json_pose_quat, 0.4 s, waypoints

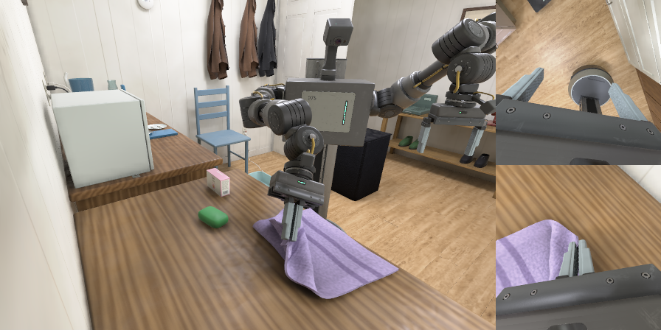R 845 -129 900, 74 -9 -67, 19 -93 33, 4. L 526 279 997, 0 0 -100, 0 -100 0, 110. Camera 1284 -142 1238, -91 -15 -40, -17 99 1
{"right": {"position": [0.845, -0.129, 0.900], "rotation": [0.114, 0.901, 0.153, 0.390], "gripper": 0.004}, "left": {"position": [0.526, 0.279, 0.997], "rotation": [0.000, -1.000, 0.000, 0.000], "gripper": 0.110}}

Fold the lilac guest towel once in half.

{"right": {"position": [0.830, -0.048, 0.918], "rotation": [0.159, 0.819, 0.391, 0.390], "gripper": 0.005}}
